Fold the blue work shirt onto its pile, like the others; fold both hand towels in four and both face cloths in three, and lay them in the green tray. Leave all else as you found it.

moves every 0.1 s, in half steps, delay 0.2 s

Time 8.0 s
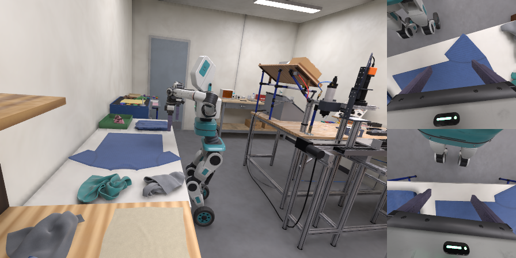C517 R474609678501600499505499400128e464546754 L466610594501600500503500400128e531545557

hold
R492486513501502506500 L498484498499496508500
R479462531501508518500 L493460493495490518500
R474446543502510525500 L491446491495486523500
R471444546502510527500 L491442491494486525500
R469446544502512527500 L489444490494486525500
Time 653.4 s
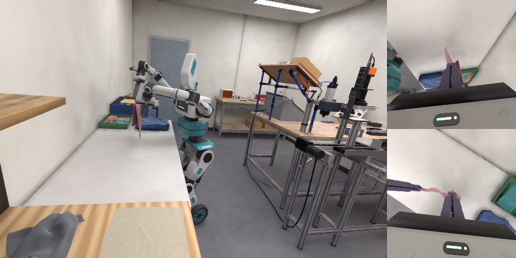C517 R385567647481595476449511585003e416524732 L409593610469584545408485464003e503545563

R499508496491532493500 L503492482488494500500
R499510496491532493500 L505492482488494500500
R499510496493532491500 L504492484490494501500
R499510494493532491500 L502492484490494501500
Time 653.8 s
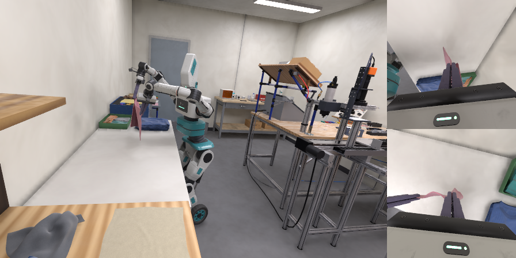C517 R385569646480595475473519594003e417523733 L410591606467587536410483461003e505541564

R499510496493534493500e508492501 L502494484490494501500
R499510496493534493500e510492501 L502492486490494501500
R501510496491532493500e506494501 L504492486490494499500
R499512496491532493500 L502494484488494498500
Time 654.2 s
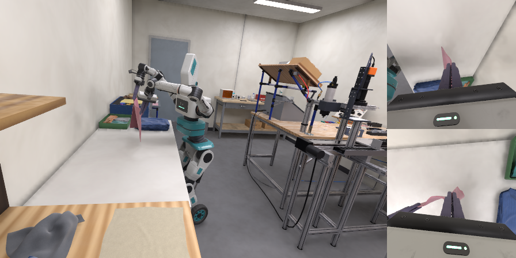C517 R385572645480595475499525597003e418522732 L410590603466590528412479458003e507538565

R499512496491532491500 L502494486488494500500
R499514496491532491500 L502494486490494501500
R499514496491532493500 L502492486490494501500
R499514496491532493500 L502494486490492501500
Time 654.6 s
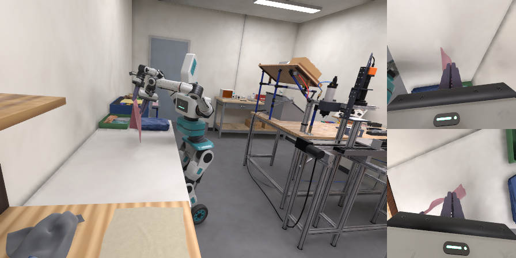C517 R385575644480594474524531592003e418522733 L411588600465592519413476456003e507535567

R499514496493532491500 L502494486490492501500
R499516494493532491500 L500494488490494501500
R499518494491534491500 L500496488490494501500
R499516496491532491500 L500496488490494501500
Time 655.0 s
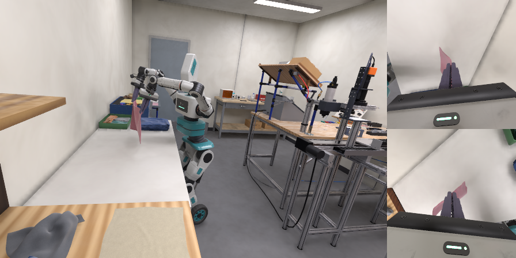C517 R385578642479594474548533581003e419521732 L411587596464593510416472454003e508532569

R498516498491532491500 L502496488488494500500
R499518496491532493500 L500496488488494500500
R499520496491532493500 L499496490490494501500
R499518496491532491500e492508499 L499496490490494499500
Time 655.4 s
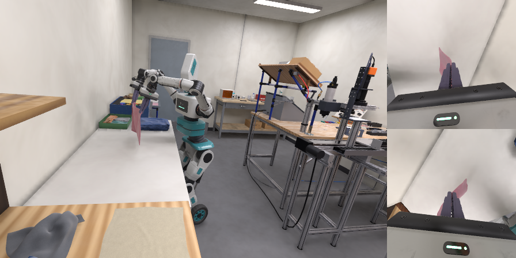C517 R385582641479594473569534564003e419521732 L411586594464593500418468453003e508529571

R501514496493524493500e490510499 L499498492492496499500e500486514
R500512498497516495500 L499498496496496501500
R500506498498508498500 L500498498498498502500
hold
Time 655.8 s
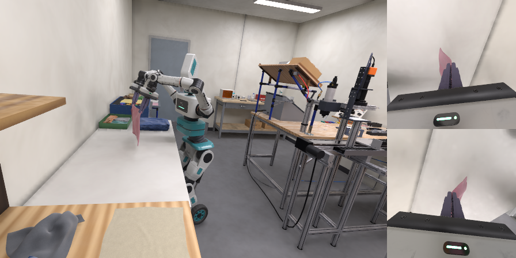C517 R385586640478594472581533548003e418522732 L411585592464593494419466452003e508527574

hold
hold
R500498502500502500500
hold
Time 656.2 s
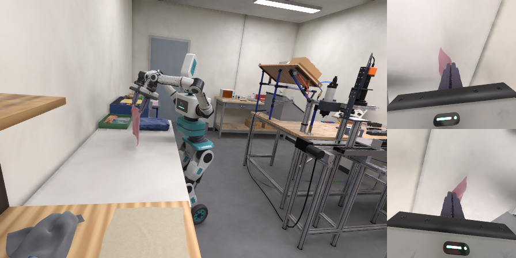C517 R385586640478594472582533547003e418522732 L411585592464593494420466452003e508526574

R500500500
hold
hold
hold
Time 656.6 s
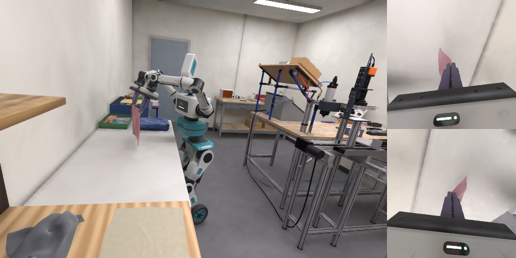C517 R385586640478594472582533547003e419522732 L411585592464593494420466452003e508526574

hold
hold
hold
hold
R483502493498500502500 L487504490
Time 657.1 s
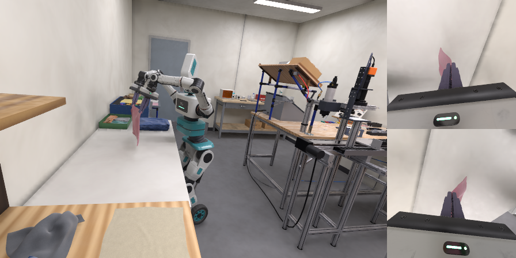C517 R385586640478594472582533547003e419522732 L411585592464593494420466452003e508526574

R466506487 L475510480498500502500
R456522483498502502500 L466524471497498504500
R456536483497502504500 L466536467
R469548491500500502500 L479550475500500500500
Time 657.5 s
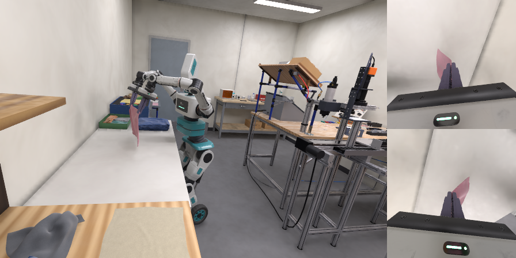C517 R379588638477593471582534546003e416524729 L407588588463593492420464452003e505528573

R484558502503500496500 L492560485503500496500
R503562510503500494500 L508562499503500494500
R518560515503500492500 L523560511503500492500
R532556519503500492500 L534556519505500493500
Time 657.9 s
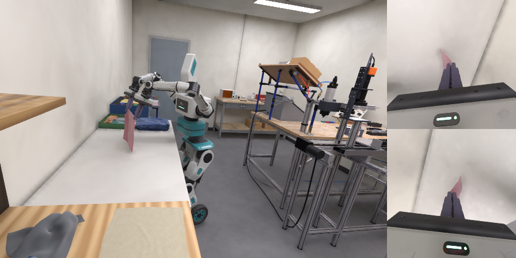C517 R375600638479594472582532547003e412529728 L405600585466594494419467451003e502533571

R537554522505500493500 L539552522505500493500
R541550524505500493500 L541550524505500493500
R543548524505500491500 L543548524505500493500
R545546527505500491500 L545546527503502490500
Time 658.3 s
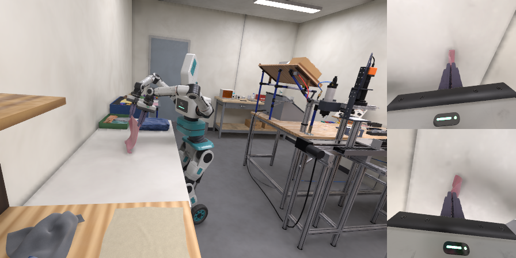C517 R383612642484596475584526548003e411530730 L413612590470595497418473450003e504536568

R547544527505498493500 L545544527503502490500
R547542527503498492500 L547544527505500493500e509500495
R547542527503500490500 L549544527505500493500
R547544527505500491500e501498504 L549542527505500493500
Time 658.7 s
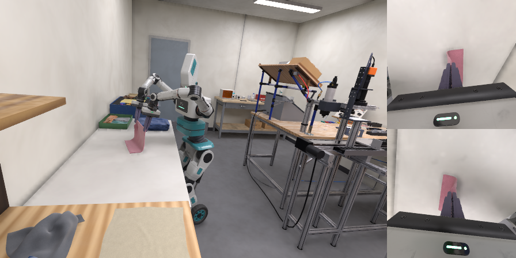C517 R393622648489597478585520549003e410531733 L423623596476597500416479450003e506537566

R547544527505500493500e502498500 L547544527505500493500
R547544525505500493500 L547544525503500492500
R547544525503500492500 L547544527503500492500
R547544527503498492500 L545544527505502493500
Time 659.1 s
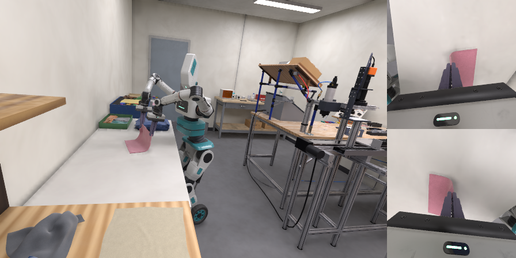C517 R403632654495598482586514550003e410531733 L433632602481598503415485450003e508538565

R547542527503498492500 L547544525505502493500
R547542527505500493500 L547542525503500492500
R544542529505500493500 L547542527503500492500
R544542529505500493500 L547542527505500493500
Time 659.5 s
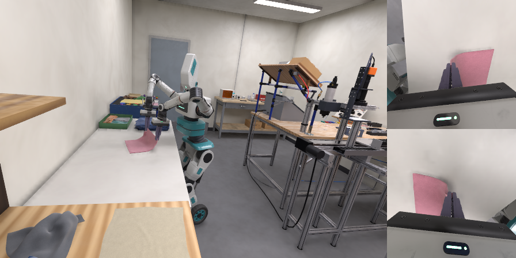C517 R414642660500599484586508550003e409532733 L443642608486599506414491450003e507540563

R546544529503500494500 L545542527505500493500
R547544527503498494500 L547542525503502492500
R545542527503498492500 L545542525503502494500e483504506
R535532521503500494500 L535534521503500494500e476476525
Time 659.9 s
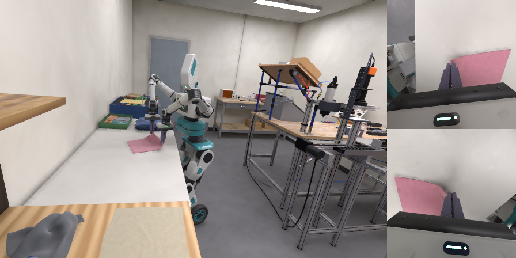C517 R424651666504599487586503551003e408534730 L454651614491599509413497450003e505543563

R524522514503500496500 L526522514503500496500e474456543
R513510508 L513510506e483466532
L504502501e494488511
L500500500500500498500e498500502
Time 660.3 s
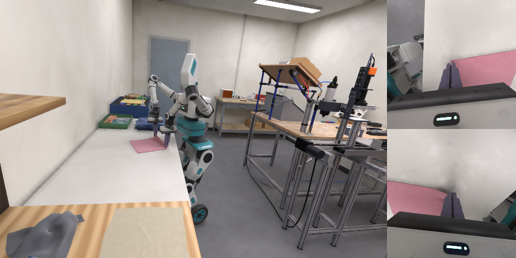C517 R429656670507599489586499551003e408535727 L459657617493599511413499450003e500536569

R500500500 L500500500e500502500
hold
hold
R498490500502500498500 L498488498500500498500
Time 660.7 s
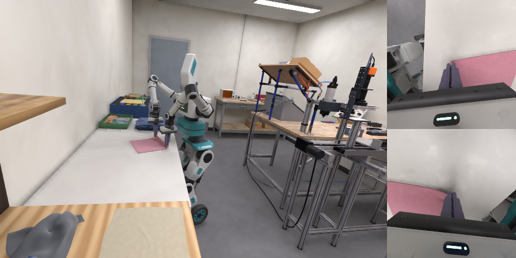C517 R430656670508599489586499551003e408535727 L459657617494599511413500450003e500536570

R496480497503500496500 L495478495503500496500
R491472495505498495500 L489470494505502493500
R487466492505498491500 L483464491505502491500
R481468489505498491500 L479466489505502491500
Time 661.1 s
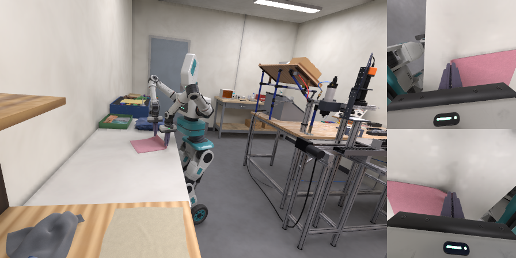C517 R429652669510599491586497552003e408535730 L458653616496599513413503451003e503537568

R476474486505500491500 L476472486505500491500
R472480484506500489500 L472480484505500491500
R470486482506498489500 L468488481505502491500
R467492479505498491500 L466494481505502491500
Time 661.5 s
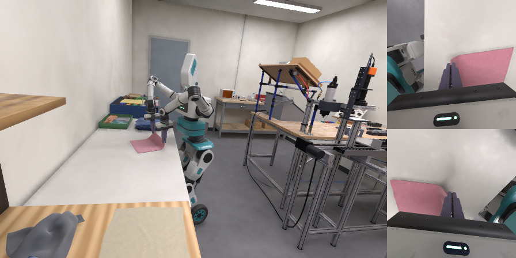C517 R424646666518598495585488552003e405538732 L453646613503599517413511451003e504540565

R465496479505500493500 L467498479505500491500
R465502479505500493500e485530480 L467502479505500491500
R466508481505500491500e481542481 L467508479505500491500
R468516483505500491500e483540479 L466516481503500492500
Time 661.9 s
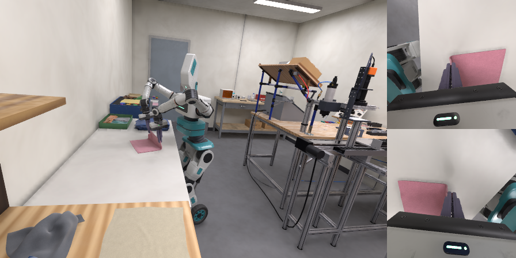C517 R416645661524597499583480552003e402544728 L446645609511597521414520453003e499545565

R472522486505500493500 L468522483503500492500e469538502
R474526484503500494500 L472526484503502492500e472548498
R476528484503500494500 L474528482505502495500
R478530487505498493500 L476530484505500495500
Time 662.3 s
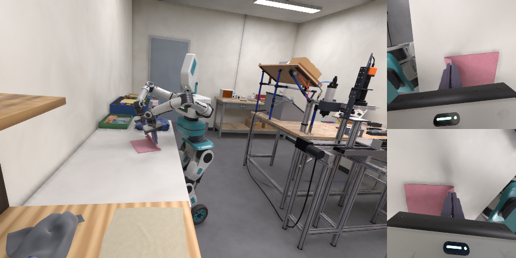C517 R410649658531595503581472551003e399552723 L439650605517595524415527454003e492553565

R481532489503498492500e491542477 L480532487503500494500
R489528492503500496500e492540489 L485528490501500494500
R492520497502500498500e495528495 L493520495501500496500
R496510499e498512498 L498510498
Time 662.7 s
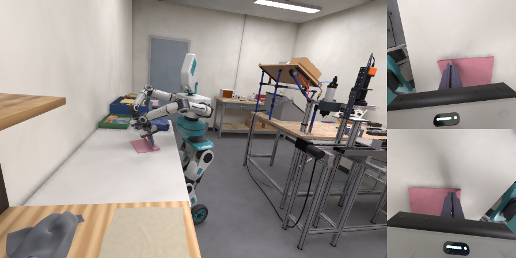C517 R406656655535593506579467551003e398561718 L434656602522594527417532455003e486561567

Re500504502
R500502500
hold
R500500500 L502500500
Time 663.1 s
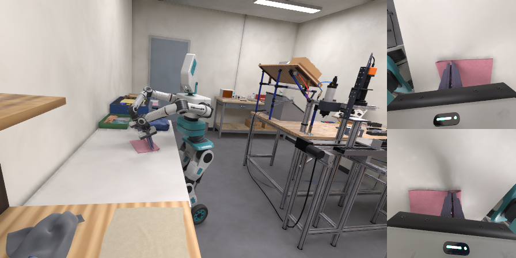C517 R405657655535593506579467551003e397563717 L434658602522594527417533455003e486562567

R504490503503500505500 L504492501500500502500
R506478503506500511500 L508482503497500504500
R511468506512498516500 L515472506497498506500
R517462511516498516500 L519466509497498508500
R520462513516498518500 L523466511495500507500
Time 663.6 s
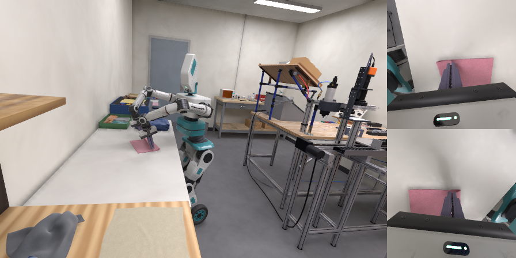C517 R406654655530595509581469550003e399557716 L435655602520594526416530455003e489558566

R522464515514498518500 L524468516495500507500
R526468518514496518500 L528470518495500507500
R530474518514496518500 L529476520497498510500
R532486519511498520500 L534486519494498511500
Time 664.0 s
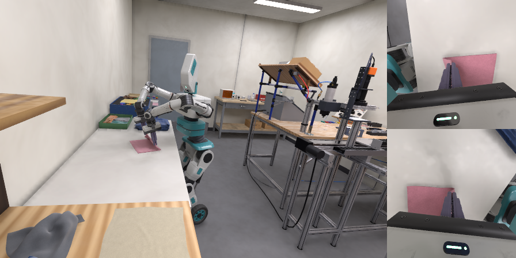C517 R411646659516597520584476549003e403547712 L440648605514596522415523453003e496550564

R535496521509498520500 L538496520492500511500
R537504524507498519500 L537504522492500511500
R535508521507498519500 L533508521494498511500
R526508516506498515500 L528508516497500508500
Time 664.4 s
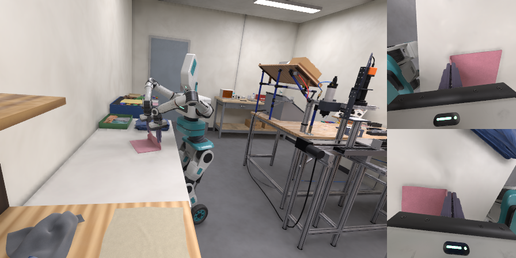C517 R418643663501596528586485549003e409539708 L448645610505598517414513452003e503544563

R517506511503498508500 L519506511499500504500
R509504505 L509504507500500502500
R504502503
L500500500
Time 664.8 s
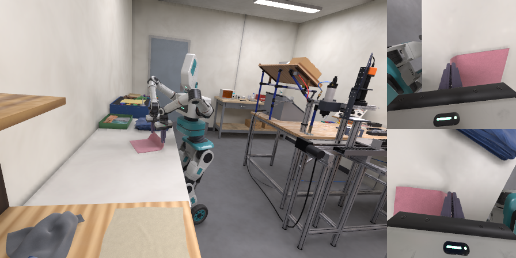C517 R423645667491595531586492550003e412536704 L453647613500599515413508451003e506542563

hold
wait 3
R502500498
hold
R500500498500500502500
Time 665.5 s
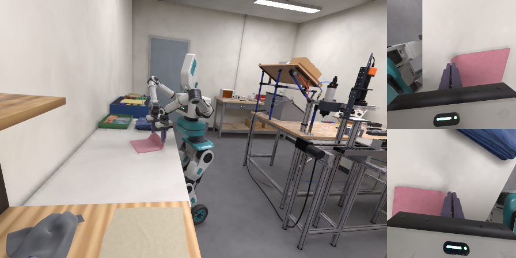C517 R423645667491595531586492550003e412536704 L453647613500599515413508451003e506542563

hold
hold
hold
R492494499503502496500 L493496495501500496500
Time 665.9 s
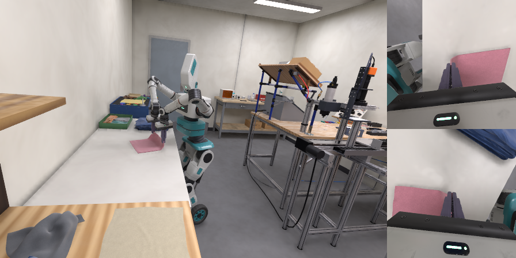C517 R424645666491595531586492550003e412536703 L453647613500599515413508451003e506542563

R484488496507502493500 L485490490503500492500
R479488491512502488500 L478488487506500487500
R475488488514502486500 L474488484509502483500
R470492485512502486500 L474492484508502485500
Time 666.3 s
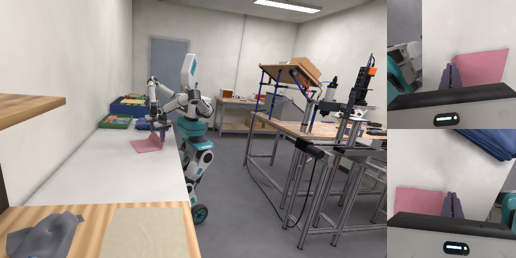C517 R421643666496593536586485548003e411539703 L450645611506598518414514451003e504544563

R468498483510502487500 L472498484508500487500
R468504483508502489500 L472504484508500489500
R470508484507502491500 L472508484506502489500
R470512484505502493500 L474510484505500491500
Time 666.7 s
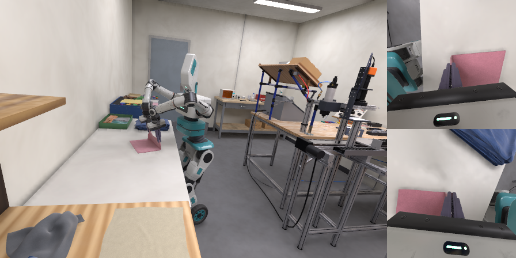C517 R414642662507590543585472545003e409546699 L445644607517596524416527454003e497549564

R470514484503502492500 L476514486505500493500
R472518486503502494500 L478518487503500494500
R474524486505500495500 L478522487503500494500
R476528486 L480526487
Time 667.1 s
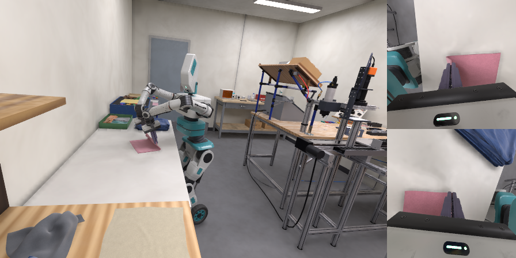C517 R408645658513588546584465542003e408553694 L439647604523593528417534455003e491555566

R480532487500500498500 L479528489500500498500
R485536492e491544491 L485530492500500498500
R490536497500500500500 L491530495
R496530497 L494526497
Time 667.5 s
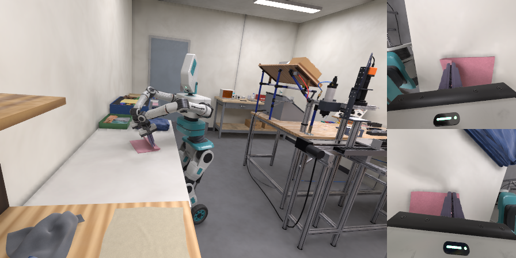C517 R403652656515587548583463542003e408562690 L435653602525592529418536456003e486561568

R498520498500500500500 L498518498
R500510500
hold
hold
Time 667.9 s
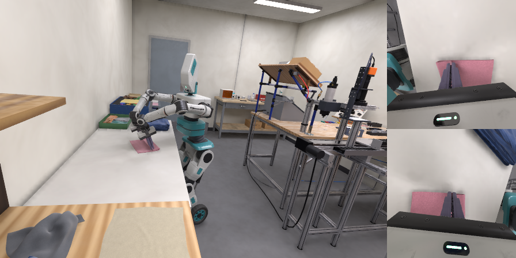C517 R403657655515587548583463542003e407566689 L434657601525592529418536456003e485563568

hold
R500500500500500498531 L500502500500500498531
hold
hold
L500500500
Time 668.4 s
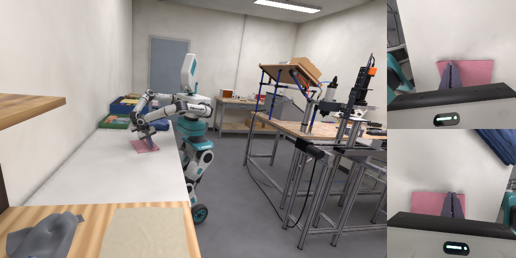C517 R403657655515586548583462542003e407566689 L434657601526592529418537455003e484563568

hold
hold
hold
hold
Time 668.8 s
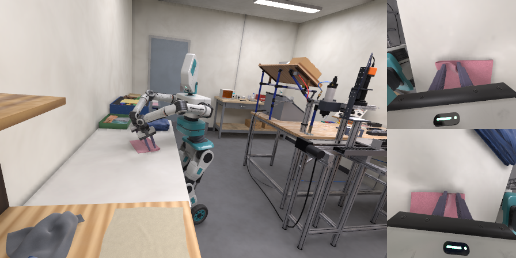C517 R403657655515586548583462542034e407566689 L434658601526592529418537456034e484563568

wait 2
R496496497498500500500 L496496497500502502500
R489486492492502499500 L489488492498502502500
R478476487484502500500 L478478485495500503500
R466470481478502499500 L467472479491500505500
R462472472474504498500 L459472476489502508500
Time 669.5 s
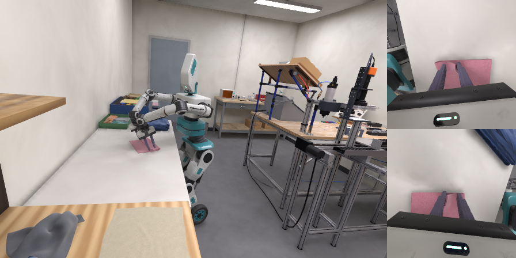C517 R401655654516588544583464543034e406564692 L433656600525593528418536456034e484562569

R460480470472504498500 L455478473489502508500
R458492468472502500500 L454490471489500508500
R458506468473502502500 L452506471488500510500
R462522468475502502500 L453522473488500510500
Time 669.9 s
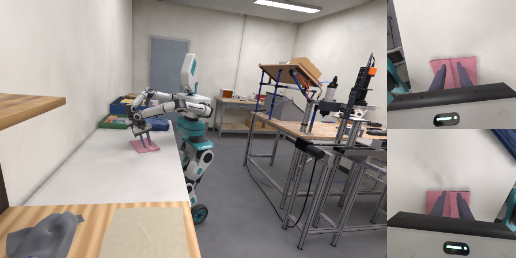C517 R393650648518595525583472548034e403562699 L423650594520596520416527454034e480560573

R466534473477502503500 L459534478490500511500
R472538482483502504500 L470536484493500509500
R483530489490502503500 L483532489495500505500e498522500
R495520495494500501500 L493520495497500504500e503518494
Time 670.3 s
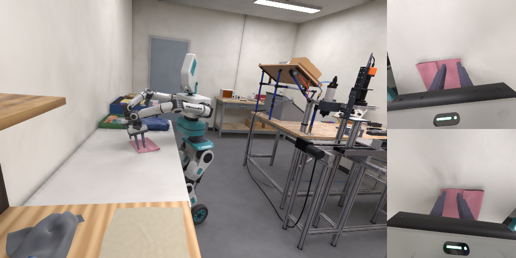C517 R384655642517598508584482550034e401566702 L414656589513598513414518452034e476564576

hold
R500502500 L498502500
L500500500
hold
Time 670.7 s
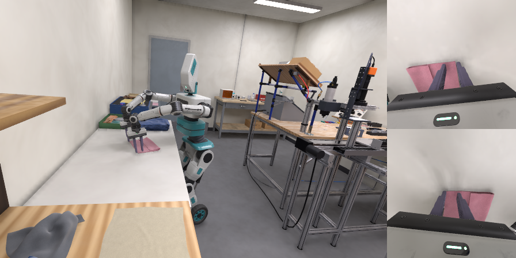C517 R383659641516599504585484551034e400568703 L412659588511599511414515452034e476567575

R498502500 L502502500498498502500
R494504497500500502500 L506506499
R495504495 L506506499
L502504498
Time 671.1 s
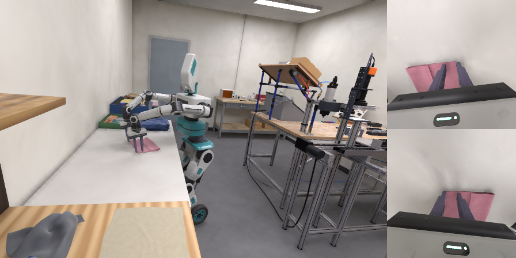C517 R382659640515599504585485551034e400568703 L413660588510599510414514451034e477566575

hold
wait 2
R500502500 L502502500
R500504500 L502506500
R500506500 L500508500
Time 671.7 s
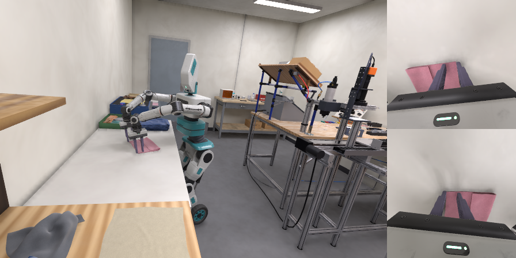C517 R382659640515599504585485551034e400568702 L413660588510599510414514451034e477567574

R500508500
R502508500
R502508500 L502508500
hold
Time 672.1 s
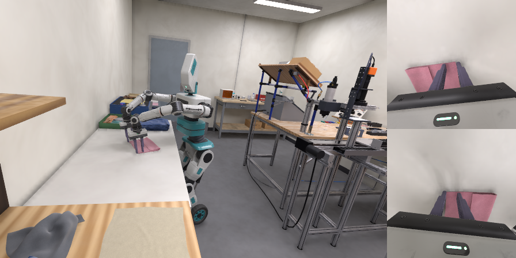C517 R382660640515599504585485551034e400569702 L413661588510599510414514451034e477567574

hold
hold
R502508500500498498490 L500508500500500500490
R502508500500498498490 L500508500500500500490
R502508500500500500490 L502508500500500498490
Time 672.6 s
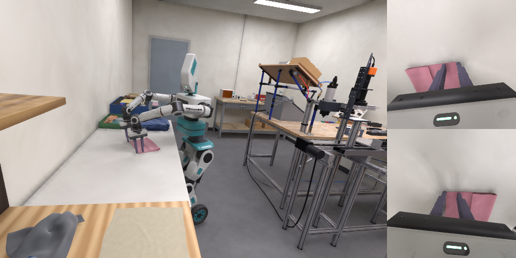C517 R382660640514599504585486551034e400569702 L413661588509599510414513451034e477567574

L502506502500500498490
R502506502500500498490 L502506502500500498490
R502506502500500498490 L502506500500500498492
R502506502500500498491 L502508500500500498493
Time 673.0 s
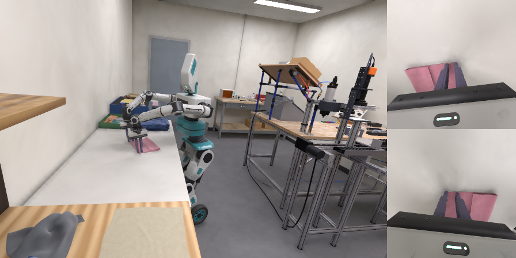C517 R382660640514599503585486551020e400568703 L413661588509599510414513451014e477567574

R502506502502500498493
R502508500502500498495 L502506502500500500495
hold
R502506500500500500500 L502508500
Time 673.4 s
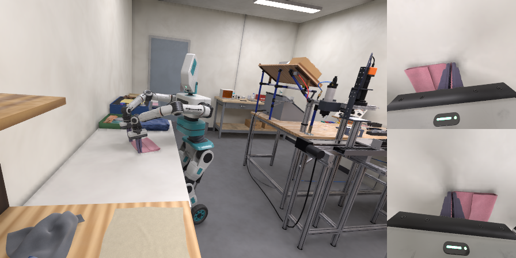C517 R382661640515599504585486551000e400569702 L413661588510599510414513451000e477567574

hold
R502508502
hold
hold
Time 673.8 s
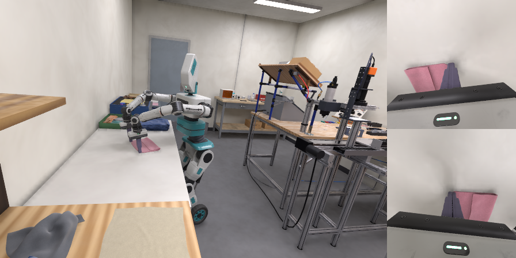C517 R382661640514599503585486551000e400569702 L413661588509599510414513451000e477567574

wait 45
R502500502501498504500 L500498502494500501500
R504490503503498510500 L499488504490502503500
L499490504
L500494502
